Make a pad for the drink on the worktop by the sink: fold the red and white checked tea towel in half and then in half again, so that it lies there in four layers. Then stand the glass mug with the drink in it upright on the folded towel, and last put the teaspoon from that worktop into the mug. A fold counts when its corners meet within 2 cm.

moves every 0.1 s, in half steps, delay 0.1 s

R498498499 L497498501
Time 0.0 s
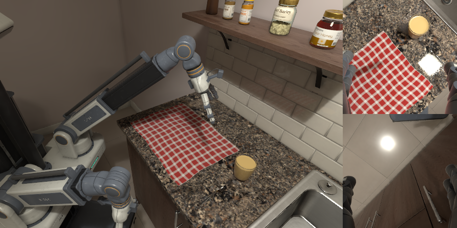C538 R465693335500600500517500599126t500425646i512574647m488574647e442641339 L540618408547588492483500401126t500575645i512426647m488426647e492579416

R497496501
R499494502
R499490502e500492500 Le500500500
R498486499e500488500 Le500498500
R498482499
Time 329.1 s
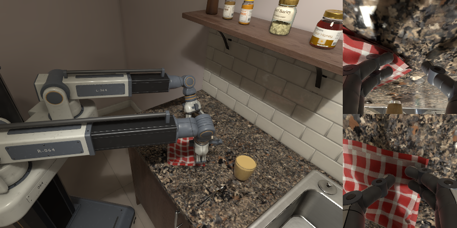C538 R531677406503595532510532406015t500485646i512515647m488519648e505618380 L535684453524589461585501553040t500540645i512483646m488483646e497627470

R464490567511494506500i500499500
R459498576511492506500m500497499
R456498581511492506500
R456498581512492507500
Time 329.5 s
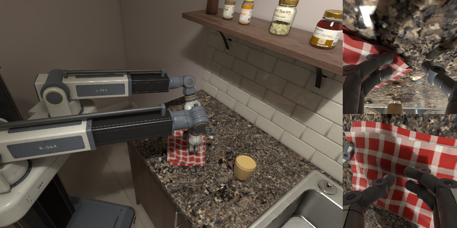C538 R523676422498592539513539409012t500485646i512514647m488514647e500619390 L535684453523589461585501553040t500540645i512483646m488483646e497627470

R457498579511492508500
R458500577511492508500
R462500575512494507500
R474504561509496505500
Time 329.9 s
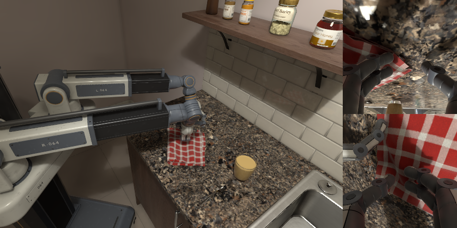C538 R514677439490588546516547413012t500485646i512514647m488514647e497621401 L535684453523589461585501553040t500540645i512483646m488483646e497627470

R486510547505496503500
R496514537
R502516530
R504518523
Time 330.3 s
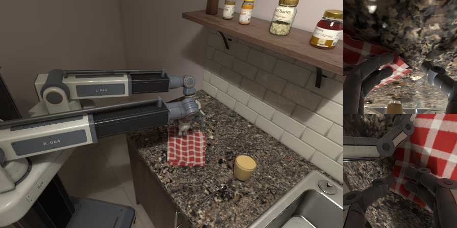C538 R513680447488587548516549415012t500485646i512514647m488514647e497624408 L535684453523589461585501553040t500540645i512483646m488483646e497627470

R503518515
R501514510
R498510504
R492506498
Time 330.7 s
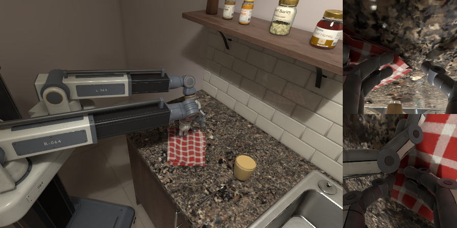C538 R513683450488587548516549415012t500485646i512514647m488514647e498627410 L535684453523589461585501553040t500540645i512483646m488483646e497626470

R486502497
R481500497
R479500497
R479500497i500502501
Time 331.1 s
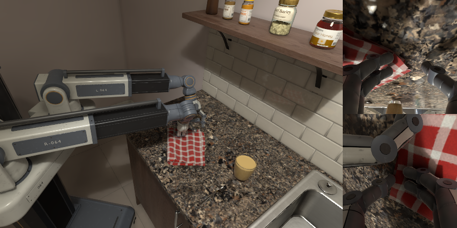C538 R510684449489587548517549415011t500485646i512513646m488513646e494628409 L535684453523589461585501553040t500540645i512483646m488483646e497627470

R480500498
R481500497i500503501m500502501
R480500496
R479500497
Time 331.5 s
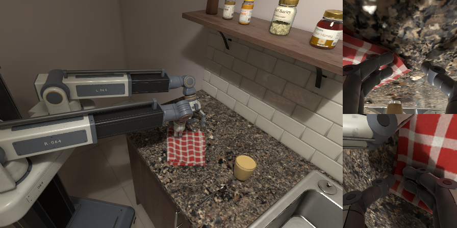C538 R506684449489587548517549415011t500485646i512513646m488513646e491628409 L535684453523589461585501553040t500540645i512483646m488483646e497627470

R479500497i500503501
R479500497i500503501
R480500496i500504501m500503501
R481500497
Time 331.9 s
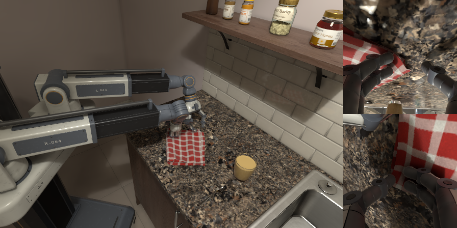C538 R502684448489587548517549415011t500485646i512513646m488513646e487627408 L535684453523589461585501553040t500540645i512483646m488483646e497627470

R480500498
R479500497m500503501
R479502497
hold
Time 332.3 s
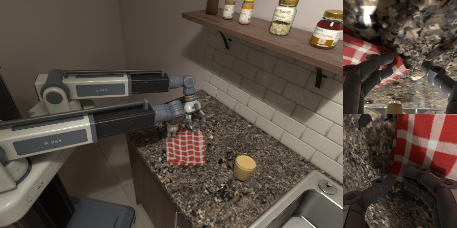C538 R498684448489587548517549415012t500485646i512513646m488515647e483627407 L535684453523589461585501553040t500540645i512483646m488483646e497627470

Ri500504502
hold
Rm500500501
R497498501 L500502500500498500500
R497484501i500505502m500499500 L497492501499496502500
R499470497 L495482504498492504500
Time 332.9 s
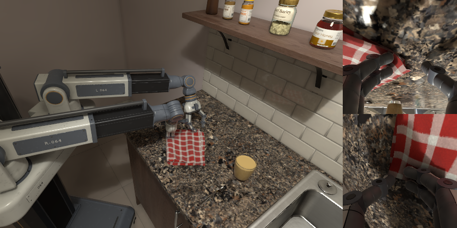C538 R498683448489587548517549415013t500485646i512514647m488515648e482626407 L535684453523589461584501554040t500540645i512483646m488483646e497626470

R512464491501504503500i500501501m500499499 L484478509498492504500
R528468481500508504500i500498499m500499499 L471478512499494502500
R544482474499512506500i500497499 L460486515
R552492467499514506500 L455494516
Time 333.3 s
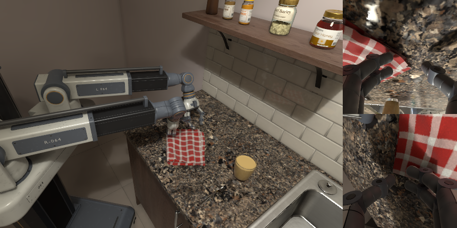C538 R502677445488587548512549414013t500485646i512516648m488514647e488622404 L531680456524589461582504558041t500540645i512482647m488483646e491623472

R551498469499512506500 L456500517
R545502472499510506500 L464504512
R536506481 L471512507
R528508486 L480516503
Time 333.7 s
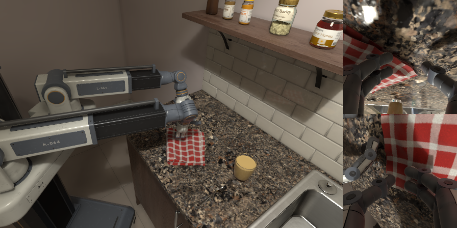C538 R513678439488587548502549413012t500485646i512515647m488514647e498623400 L522681459524589461582504558041t500540645i512482647m488483646e484624474

R515506492 L488510500
hold
hold
hold
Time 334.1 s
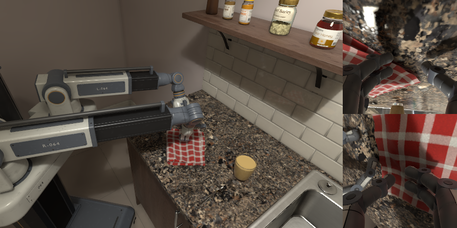C538 R516679438488587548502549413012t500485646i512515647m488514647e500624399 L521683459524589461582504558041t500540645i512482647m488483646e483626474

R493498501503502495500 L492498493
R487500500505502491500 L485500490
R486504497504502493500 L487498486
R490506497 L493498487
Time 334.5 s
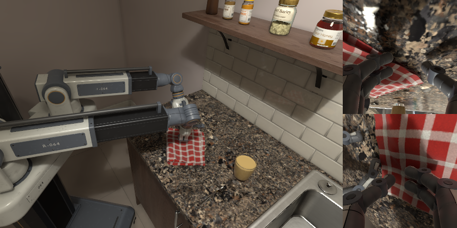C538 R514680438492586550503551414012t500485646i512515647m488514647e496624398 L519684458524589461582504558041t500540645i512482647m488483646e481626473

R494508499 L499502490
R496508500 L498506495
R496510500 L498504499
R498510499 Li500499500
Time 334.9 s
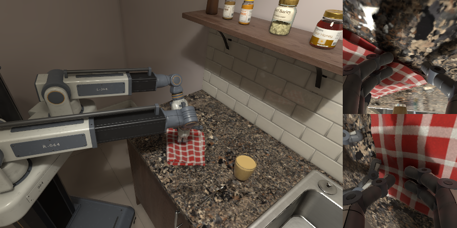C538 R513682438492586550503551414012t500485646i512515647m488514647e495627398 L519684456523589461582504558040t500540645i512483646m488483646e481627472

R498506495 Li500498501
R498502492 Li500497501
R497500489
R496498486 Li500498502
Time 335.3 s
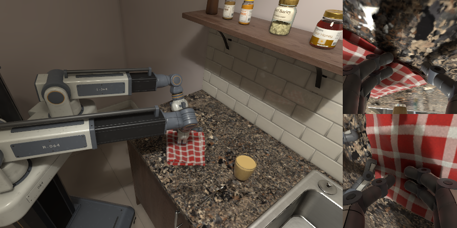C538 R513683437493586551503551414012t500485646i512514647m488514646e494628397 L519684456523589461582504558040t500540645i512483646m488483646e481627472

R495498484
R497498485 Li500499501
R497498485 Li500499501
R496498486 L498504499
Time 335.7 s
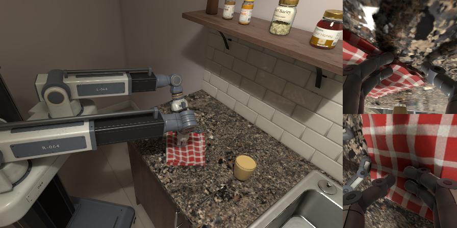C538 R513683433493586551503551414012t500485646i512514647m488514646e494628394 L519684456523589461582504558040t500540645i512483646m488483646e481626472

R496498486
R496498486
hold
Ri500500499 Li500499501
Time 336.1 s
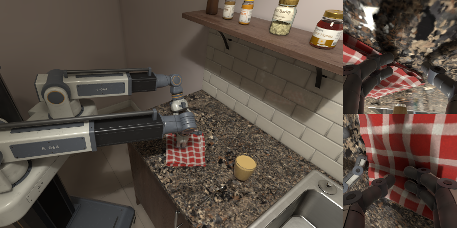C538 R512683431493586551503551414012t500485646i512514647m488514646e493628392 L519684456523589461582504558040t500540645i512483646m488483646e481627472

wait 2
Ri500501500 L499496502
L499490502
Ri500500501 L499486502
L497484501
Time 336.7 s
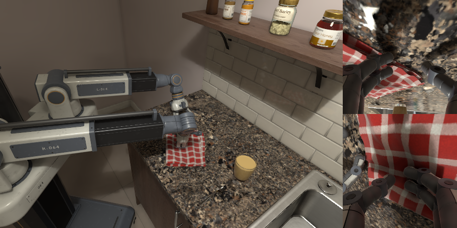C538 R512683431492586550503551414012t500485646i512514646m488514646e493628392 L519683457523589461582504558041t500540645i512482647m488483646e481625472

L498488499
hold
L498496499
hold
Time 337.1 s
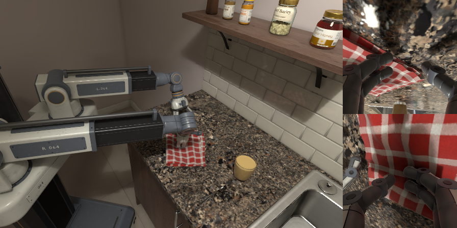C538 R512683431493586550503551414012t500485646i512513647m488514646e493628392 L519682457523589461582504558041t500540645i512482647m488483646e481624472

L496496500
L488496498
L477498496
Ri500501500 L472498494
L473500495
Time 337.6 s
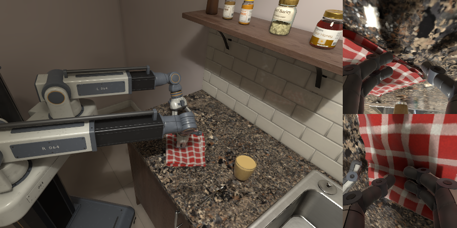C538 R512683431492586550503551414012t500485646i512513647m488514646e493628392 L516682456524589461582504558041t500540645i512482647m488483646e477624471

L481504497
L492508498
L496510498
R499498497 L499510497
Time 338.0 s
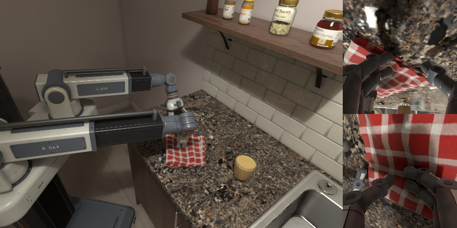C538 R512683431493586550503551414012t500485646i512514647m488514646e493628392 L513683456524589461582504558041t500540645i512482647m488483646e475626471

R498498495
R497500489 L498502499
R498500487
R498498487
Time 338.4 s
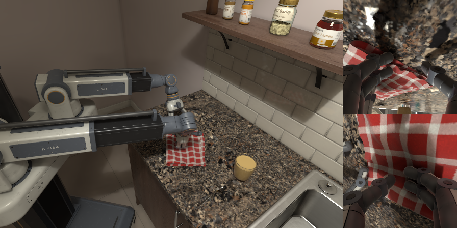C538 R512683430493586551503551414012t500485646i512513646m488514646e493628391 L512684456523589461582504558040t500540645i512483646m488483646e475626471

R498498487 L500502500
R499498486
R499498486
R498498487
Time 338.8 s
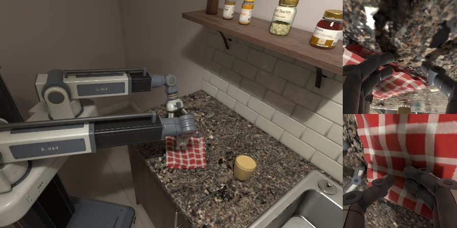C538 R512683427493586551503551414012t500485646i512513646m488514646e493628388 L513684456523589461582504558040t500540645i512483646m488483646e475626471

R498498487
R498498487
R499498486i500502501
R500498487
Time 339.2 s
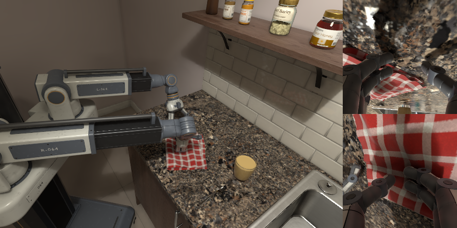C538 R512683424493586551503551414012t500485646i512513646m488514646e492628386 L513684456523589461582504558040t500540645i512483646m488483646e475626471

R499498493
hold
hold
R500482500 L503486499
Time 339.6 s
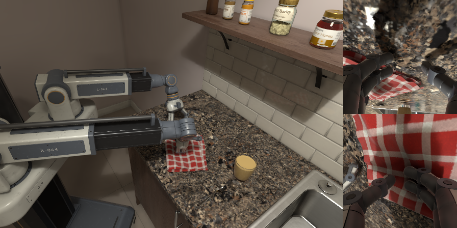C538 R512683423493586551503551414012t500485646i512514647m488514646e492628385 L513684456523589461582504558040t500540645i512483646m488483646e475626471

R503466499 L505470498
R508464498 L520464493
R515470494i500499499 L534470487
R520482493 L556480481
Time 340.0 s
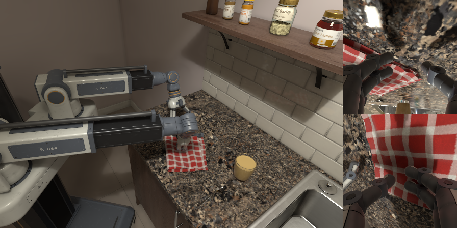C538 R514677423493586550503551414012t500485646i512515647m488514646e494623385 L517678454523589461582504558041t500540645i512482647m488483646e479622470

R524490493 L571490475
R527494492 L576492473
R527496492 L573494474
R523498492 L565496476
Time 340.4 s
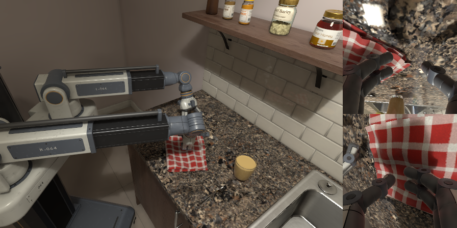C538 R520676421492586550503551414012t500485646i512514646m488514646e500622384 L533677449523589461582504558041t500540645i512482647m488483646e495621466

R519498494 L554498480
R515502497 L541504484
R513506498 L528508486
R507504499 L514504492
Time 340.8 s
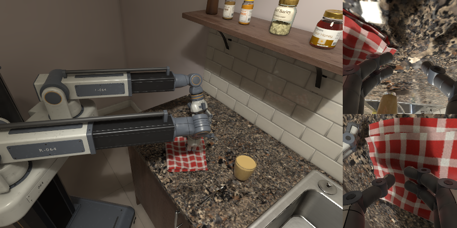C538 R524677420492586551503551414012t500485646i512514646m488514646e504623383 L543679445523589461582504558041t500540645i512482647m488483646e505622464

L502500496500498500500
hold
hold
R510500494 L498506495
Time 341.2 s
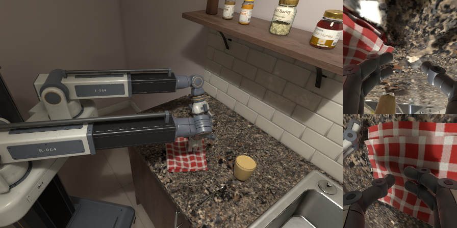C538 R524677420492586551503551414012t500485646i512514646m488514646e504623383 L544679445523589461581504558041t500540645i512482647m488483646e505622463

R521504491 L497516489
R519508490 L496518491
R513510493 L497514494
R506510497 L499510497
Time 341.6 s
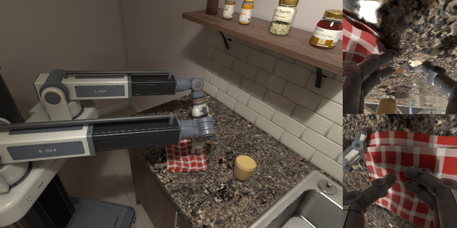C538 R528679419492586551503551414012t500485646i512514646m488514646e509625382 L544683444523589461581504558041t500540645i512482647m488483646e505626462

R504510497 L498508499
R499510497 L497504501
R498510499
R498508499
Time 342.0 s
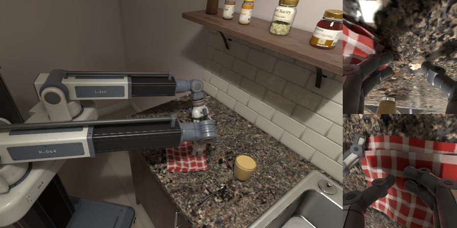C538 R529682419492586551503551414012t500485646i512514646m488514646e509627382 L544684443523589461581504558041t500540645i512482647m488483646e505627462

R497506496
R496504491
R493500487 L498500499
R492498486i500501501
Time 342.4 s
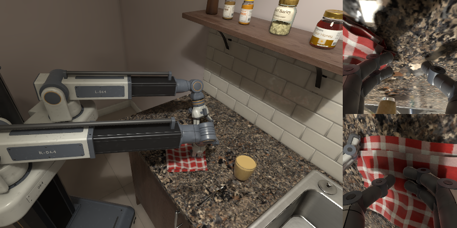C538 R528684417493586551503551414011t500485646i512513646m488513646e509628381 L544684443523589461581504558041t500540645i512482647m488483646e505627462

R492498485i500502501
R492498485
R492498485i500503501
R492498485m500501501
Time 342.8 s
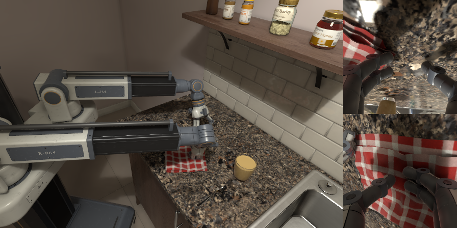C538 R527684414493586551503551414011t500485646i512512646m488513646e507628378 L544684443523589461581504558040t500540645i512482647m488483646e505627462

R492498485i500503502
R494498485
R494498485i500504502
R492498485m500502500
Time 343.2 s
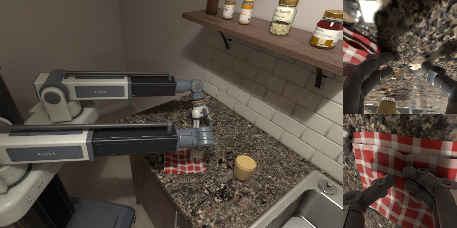C538 R526683411493586551503551414011t500485646i512513647m488513647e506628375 L544684443523589461581504558040t500540645i512482647m488483646e505627462

R492498485
R494500485
R493500487i500505501
hold
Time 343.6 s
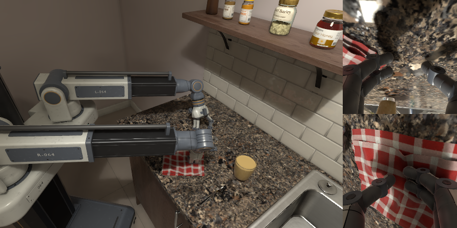C538 R525683408493586551503551414011t500485646i512513647m488514646e505628373 L544684443523589461581504558040t500540645i512482647m488483646e505627462

R497498496
hold
Ri500505501
R498498499 L498498499
R498488499 L498488499
R499476497 L499476497
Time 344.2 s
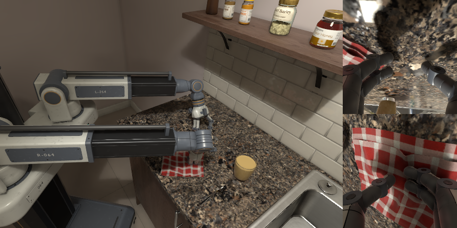C538 R525683408492586551503551414012t500485646i512514646m488514647e505627373 L544684443523589461581504558041t500540645i512482647m488483646e505626462

R502470496496500503500i500502501m500499500 L500470488
R503474495494498506500i500498500m500499500 L500474479
R506482494490496510500i500497499 L500484466
R509490491486496513500i500497499 L501492457
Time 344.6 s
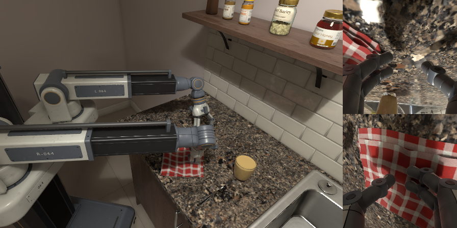C538 R526678407489587548502548412013t500485646i512517647m488514647e508623374 L544679440523589461581504558041t500540645i512482647m488483646e505622458

R509492491487496511500 L499494456
R507496492490498510500 L499496461
R502500492493498508500i500499500 L498500467
R499502493 L496502475
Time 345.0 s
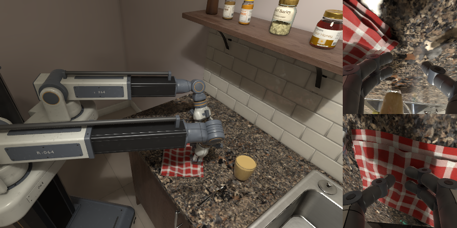C538 R528678405481590540500540409012t500485646i512515647m488514647e515621376 L544679432523589461581504558041t500540645i512482647m488483646e505622451

R498500495499498502500 L496500486
L496498495
hold
hold
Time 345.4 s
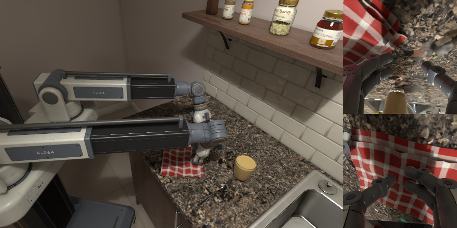C538 R528678404479590539501540408012t500485646i512514647m488514647e516621376 L544680429523589461581504558041t500540645i512482647m488483646e505623450

hold
hold
R504494502500496488500 L486498501
R504490505497490476500 L472496501
R499488506497488469500 L462496502
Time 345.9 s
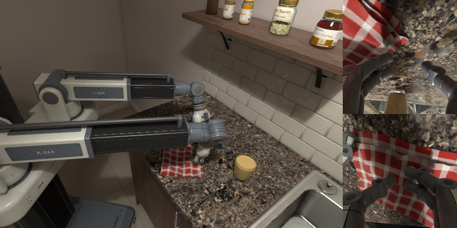C538 R529678404486592537508539408012t500485646i512514647m488514647e513620377 L541680429523589461581504558041t500540645i512482647m488483646e502623450

R499488506498488467500 L462496502
R500488504498488467500 L462496502
R500490504499488465500 L462496502
R497490505499486465500 L464498503
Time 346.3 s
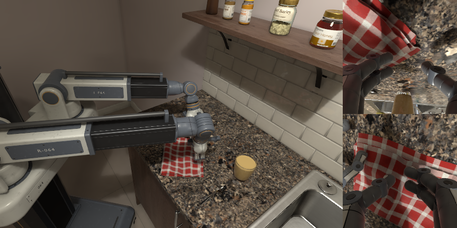C538 R530676406505593535525533409012t500485646i512514647m488514647e502618379 L534679430524589461581504558041t500540645i512482647m488483646e494622450

R497492505498488470500 L467500502
R501492507499494481500 L474508502
R505494507499498493500 L484516500
R507496508 L491520500
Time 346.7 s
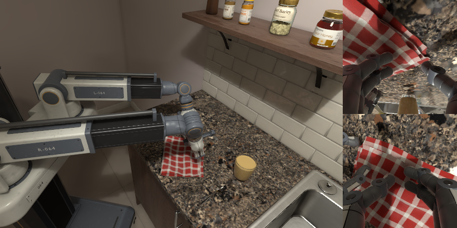C538 R530675407517592535535528411012t500485646i512514647m488514647e496618380 L528682430523589461581504558041t500540645i512482647m488483646e489624451

R506496510 L496516503
R505496512 L501508510
R507496513 L507500520
R508498515 L510498528
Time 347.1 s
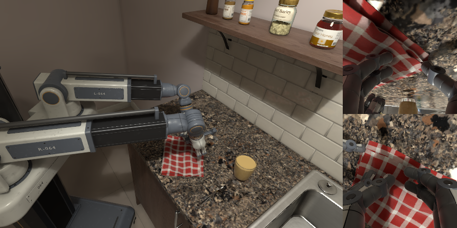C538 R532675410517592535535528411012t500485646i512514647m488514647e498617382 L529684433523589461581504558041t500540645i512482647m488483646e490626453

R508498515 L512500529
R508498515501500498500 L512500529
R509498516 L512498529
R508498518 L512498529
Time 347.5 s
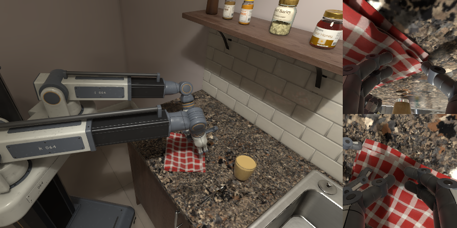C538 R534675413517592536535528411012t500485646i512514647m488514647e500618385 L532684439523589461581504558041t500540645i512482647m488483646e493626458

R508496518 L510500528
R508496515 L510498528
R507498513 L509496525
R507500513 L509484516
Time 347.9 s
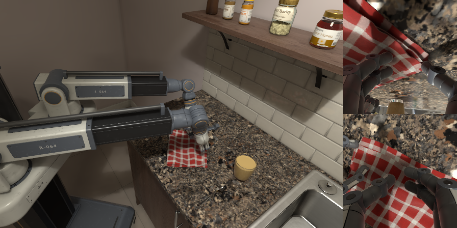C538 R536675417518592535535528411012t500485646i512514647m488514647e502618388 L534684445523589461581504558041t500540645i512482647m488483646e496626463

R506502510 L509472505
R505504507 L517472498
R504504505 L531478494
R503504504 L545488493
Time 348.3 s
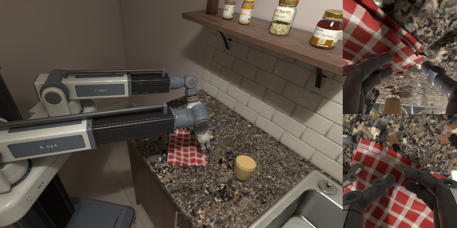C538 R538676419518592536535528411012t500485646i512514647m488514647e503619390 L539679445523589461581504558041t500540645i512482647m488483646e500622463

R503504504 L553496490
R503504504 L550498491
R503504504 L542498493
L523496495
